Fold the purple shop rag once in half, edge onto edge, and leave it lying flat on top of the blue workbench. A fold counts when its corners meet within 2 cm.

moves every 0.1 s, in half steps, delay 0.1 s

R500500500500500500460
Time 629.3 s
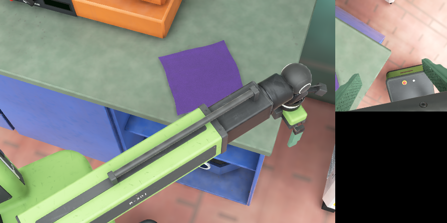C563 R558830404500600500542500409110e537763391

R488500508500500500460
R467500521500502500460
R437500540500504500460
R407500560500508500467
R383500574500510500500
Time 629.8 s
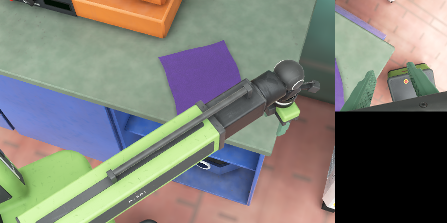C563 R553830407500600500541500409050e534763393

R371500582500510500500
R368500584500510500500
R366500584502510501500
R366500584502510501500
R366500584502510501500
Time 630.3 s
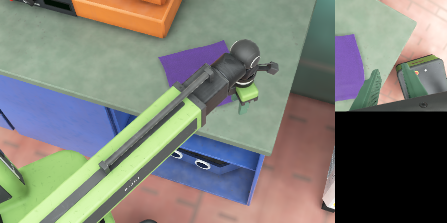C563 R528830423501600500535499406039e512763405

R366500584501510503500
R366500584501510503500
R378500576501510503500
R398500565
R430500546501506503500
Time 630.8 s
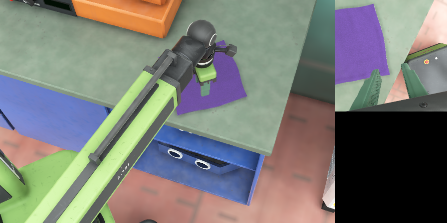C563 R502830439501600500528499404039e490763417

R460500526
hold
hold
hold
hold
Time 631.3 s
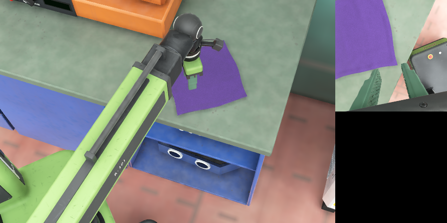C563 R495830443500600500526500404039e483763422

hold
R500504500
R500512500e498512499
R500526500e498526499
R500542500e498540499
R500558500e498552499
R500572500e498560499
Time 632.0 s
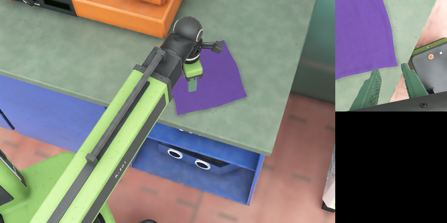C563 R495834443499600500527500404039e483766422

R500574500e498562499
R502576501e500562500
R502574501e500562500
R500576500e498562499
R500574500e498562499
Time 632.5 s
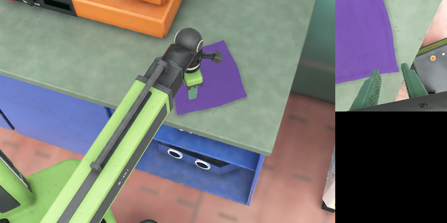C563 R495845444499600500527500404039e483778422

R500576500e498562499
R500576500e498562499
R500574500e498562499
R501576498e498562499
R500574500e498562499
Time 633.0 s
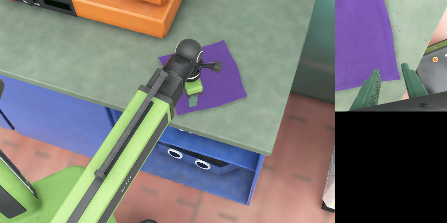C563 R495859444500600500527500404039e483791422

R500570500e498562499
R500560500e498560499
R500544500e498544499
hold
hold
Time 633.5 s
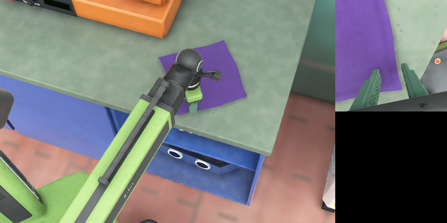C563 R495870443500600500527500404039e483803422

hold
hold
R491500496501498498500
R483500493
R482500492499496497500
hold
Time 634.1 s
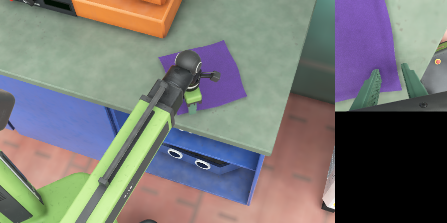C563 R494871443500600500527500404039e482804421

hold
R500500500500500500500
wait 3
R500502500
hold
hold
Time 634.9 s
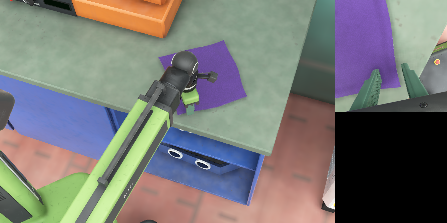C563 R493871443501600500528500404039e480804421

R500502500
R500504500
R500506500
R500506500
R500508500
R500508500
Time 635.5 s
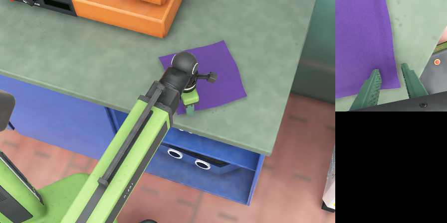C563 R493872443501600500528500404039e480805421

R500508500
R500510500
R500510500
R500512500
R500512500
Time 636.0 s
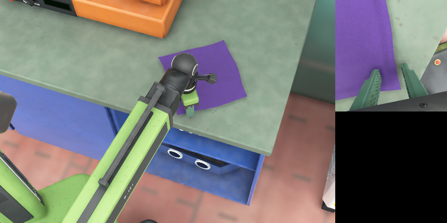C563 R493873443501600500528500404039e480807421

R500512500
R500512500
R500512500
R500498500e500498500
hold
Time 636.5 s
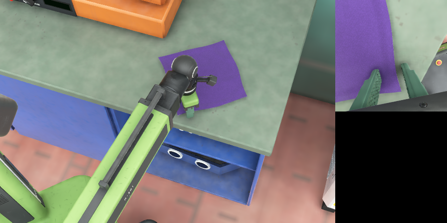C563 R493876442501600501528501404039e480809420

R503504503498500499500e499500502
R503504503
hold
R503502503
R503500503
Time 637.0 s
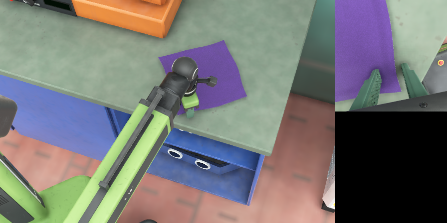C563 R493876443500600503528503404038e480809419

R503498503
hold
hold
R501498503498500499500
hold
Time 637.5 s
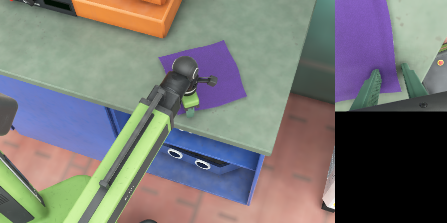C563 R493875443500600502528502404039e480808420

hold
hold
R500500500500500500462
hold
hold
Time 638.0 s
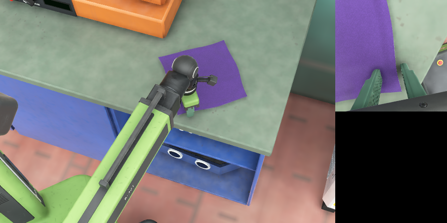C563 R493875443501600502528502404029e480808420

hold
hold
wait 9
R502498501
R502486501e500486504
R502468501e500468504
